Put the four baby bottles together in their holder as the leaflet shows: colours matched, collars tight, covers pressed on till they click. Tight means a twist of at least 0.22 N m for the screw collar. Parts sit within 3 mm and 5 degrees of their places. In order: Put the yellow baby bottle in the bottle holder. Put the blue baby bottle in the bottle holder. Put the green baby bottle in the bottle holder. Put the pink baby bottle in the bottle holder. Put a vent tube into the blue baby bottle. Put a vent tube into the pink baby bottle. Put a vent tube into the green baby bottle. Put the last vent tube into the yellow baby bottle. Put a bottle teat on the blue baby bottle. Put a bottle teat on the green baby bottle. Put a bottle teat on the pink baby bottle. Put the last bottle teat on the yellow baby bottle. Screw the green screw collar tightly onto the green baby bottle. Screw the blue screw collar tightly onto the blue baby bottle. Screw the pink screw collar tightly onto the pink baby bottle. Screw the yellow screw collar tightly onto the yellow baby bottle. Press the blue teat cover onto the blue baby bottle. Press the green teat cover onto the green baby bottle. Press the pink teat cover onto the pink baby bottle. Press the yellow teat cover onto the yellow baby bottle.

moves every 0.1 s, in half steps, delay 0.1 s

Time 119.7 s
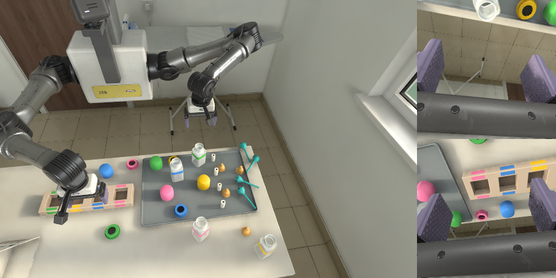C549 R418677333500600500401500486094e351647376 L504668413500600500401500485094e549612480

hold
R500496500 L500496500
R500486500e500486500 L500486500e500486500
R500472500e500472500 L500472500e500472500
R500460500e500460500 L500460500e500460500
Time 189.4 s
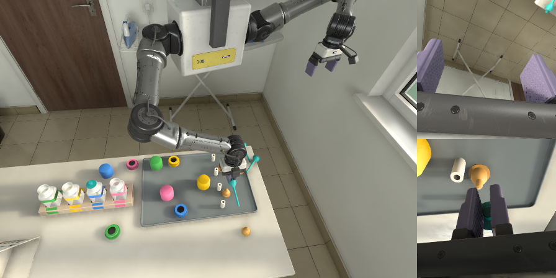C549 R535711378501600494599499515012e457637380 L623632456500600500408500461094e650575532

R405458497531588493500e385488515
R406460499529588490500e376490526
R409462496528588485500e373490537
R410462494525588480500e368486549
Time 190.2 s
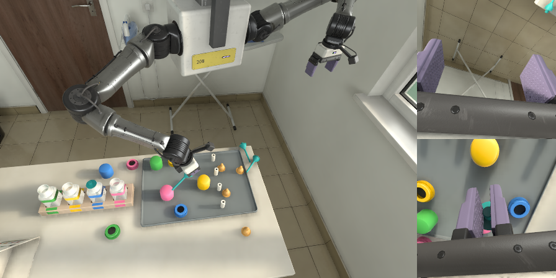C549 R497694375534593516544500410012e407630395 L623632456500600500408500461094e650576533

R408454483503588470500
R405452485499586471500
R402454485493588469500
R401458483490586471500
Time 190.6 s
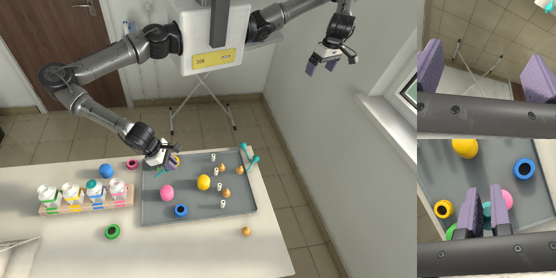C549 R478684371555583490482500402012e384624415 L623632456500600500408500461094e650576533

R411462484486578476500
R422466484486570480500
R425468484485568483500e473486568 Le501500502
R420468483482568485500e476496561
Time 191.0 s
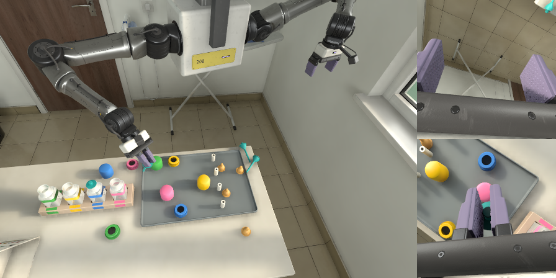C549 R459676368552570451432499427012e372616435 L623632456500600500408500461094e650576533

R417468482478570487500e481506558 Le501500502
R410472482475576489500
R404474481470584493500
R405484485467588496500
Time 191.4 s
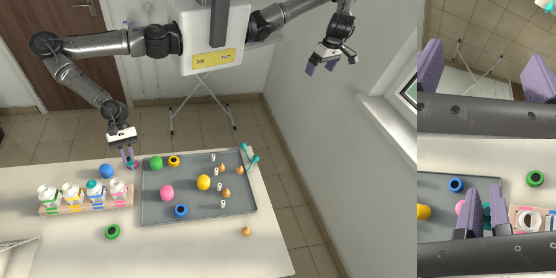C549 R442670364526557422405500468012e368616447 L623632456500600500408500461094e650576532

R416494488469588500500
R439506492476572503500
R463514497483552506500
R482514501491528505500
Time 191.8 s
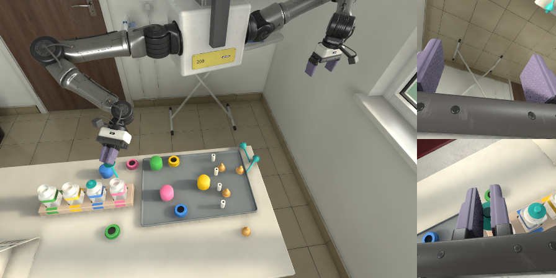C549 R425668362477539411403501526012e370619441 L623632456500600500408500461094e650576532

R494508501497512502500
hold
hold
R501520497
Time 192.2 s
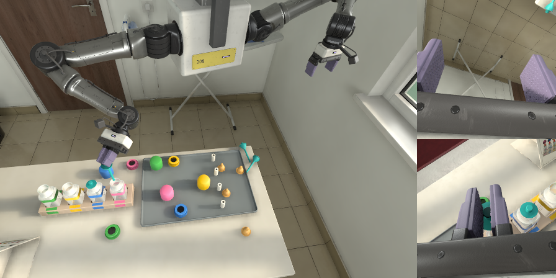C549 R423670362464534413407500538012e372619435 L623632456500600500408500461094e650576532

R501540497501500502500
R501564497
R500580500
R500584500
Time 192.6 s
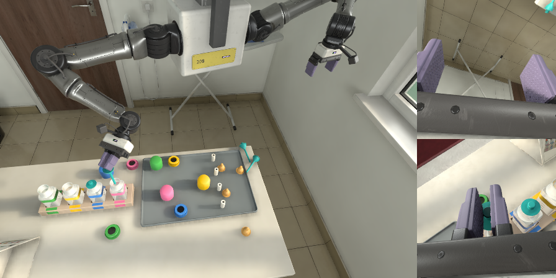C549 R423677361464534413408500538012e374621431 L623632456500600500408500461094e650576532

R499578498
R499562498
R499546498
R498532501
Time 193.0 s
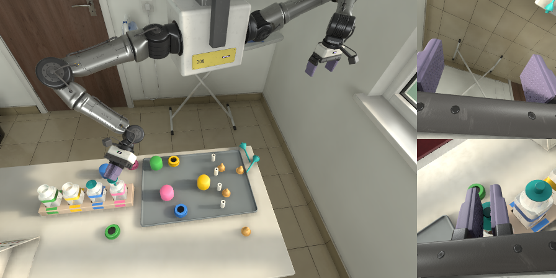C549 R422693361464534413407500538012e380625422 L623632456500600500408500461094e650575532

R499524503
R499514503
hold
hold
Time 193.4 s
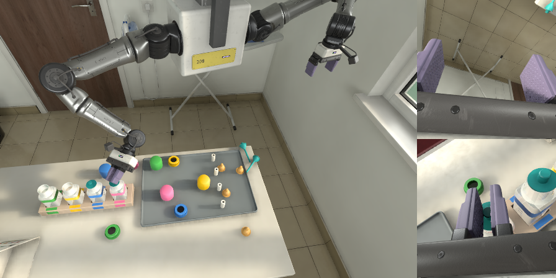C549 R422698361464534413407500538012e381627419 L623632456500600500408500461094e650575532

R500502500500500500514
hold
hold
hold
hold
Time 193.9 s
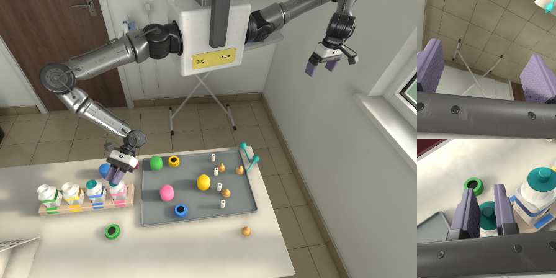C549 R422698361464535413407500538025e382627419 L623632456500600500408500461094e650576532

hold
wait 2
R507486519
R516476535502500499504
R530478538508498498500
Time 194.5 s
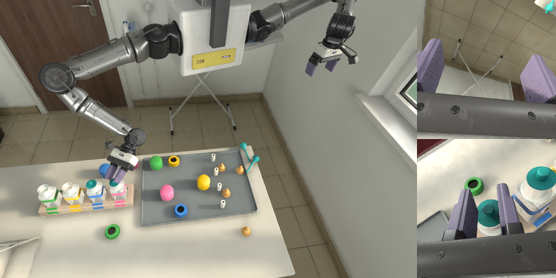C549 R423696364464535413407500538026e381627420 L623632456500600500408500461094e650576532

R549488531511494496500
R583500529519488493500
R614512534525484492500
R633520539527482491500e564528424
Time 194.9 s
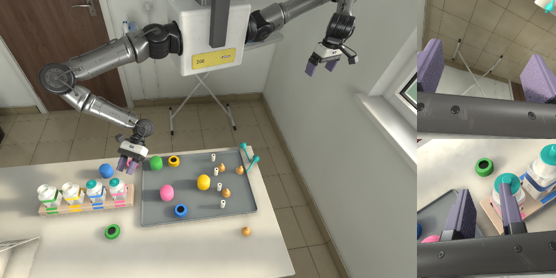C549 R436695371471545416405499532030e382627419 L623632456500600500408500461094e650576532

R639524540529482490500e579532417
R639522540530482491500e589532418
R636522544531482493500e594534424
R637522548532482495503e604534428
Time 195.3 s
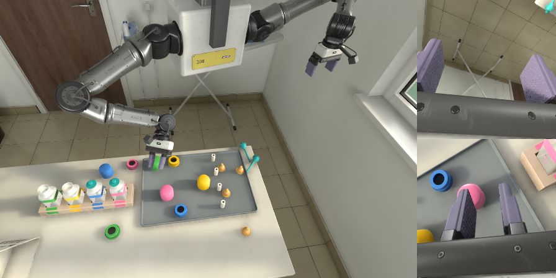C549 R464699380485563424402500520030e397633403 L623632456500600500408500461094e650575532

R636522551532482495500e612536437
R635520554533482496500e619534445
R633520558531482498500e618534455
R629520562531480498494e618534466
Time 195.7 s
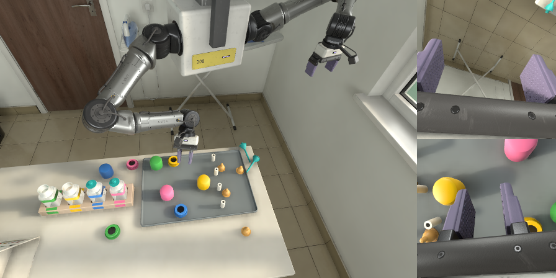C549 R493704391495579439400499507033e420641390 L623632456500600500408500461094e650575532

R626522569531480498500e617534476
R622524571532482499500e617536485
R621524572532482502504e618534494
R615524575532482502500e614534503
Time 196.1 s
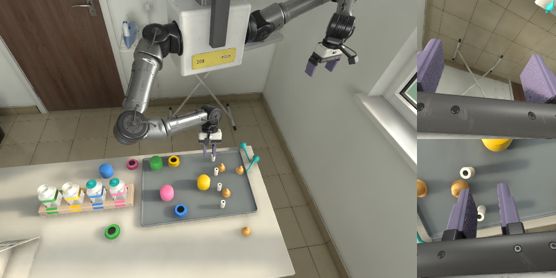C549 R518708405502591458400499494027e445648384 L623632456500600500408500461094e650575532

R613522579532482502500e610534513
R611524583533482504500e611536522
R612526584531480505500e612534531
R608530582531482505500e604534537
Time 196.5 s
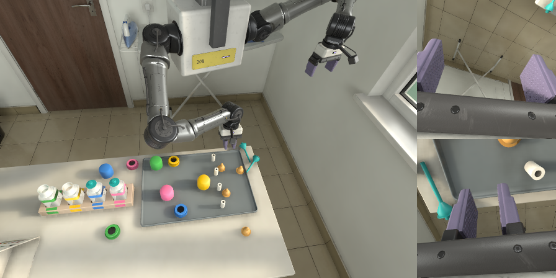C549 R542714422503598480402499481027e469655387 L623632456500600500408500461094e650575532

R595532576529484506500e590532541
R567532553522486505500
R538528528514490503500
R514518508508496502500
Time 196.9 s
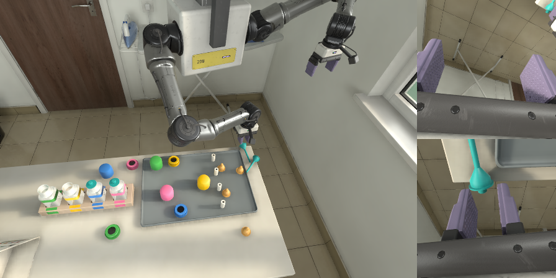C549 R559720436500600498405499470027e488662395 L623632456500600500408500461094e650575532

hold
hold
hold
R497506514
R493512527
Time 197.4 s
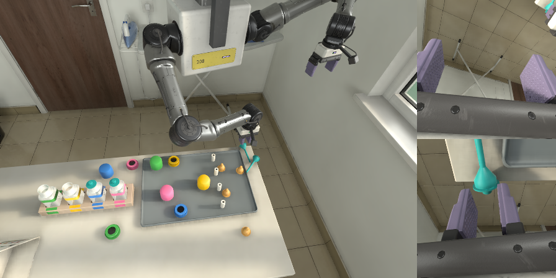C549 R560721436499600501405500469027e490663396 L623632456500600500408500461094e650576532

R491522538
R491528536499500498500
R494536520
R497538507
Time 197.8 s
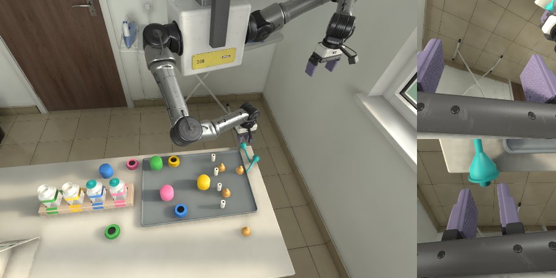C549 R558725443500600501405500469027e490667399 L623632456500600500408500461094e650576532

R499530498
R501520497
hold
hold
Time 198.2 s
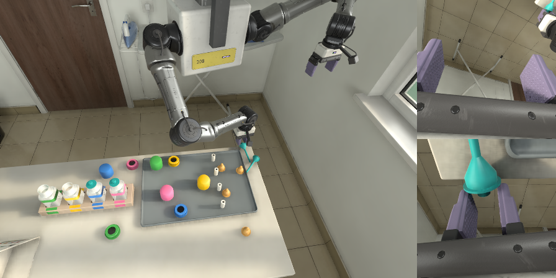C549 R558732443500600500405500469027e490670401 L623632456500600500408500461094e650576532

hold
R502500499500500500480
hold
R500502500
hold
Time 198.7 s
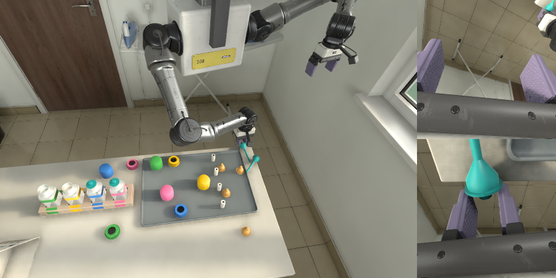C549 R558732443500600500405500469023e490670401 L623632456500600500408500461094e650576532

hold
R500500500
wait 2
R500482500e505488492
R500464500e506480487
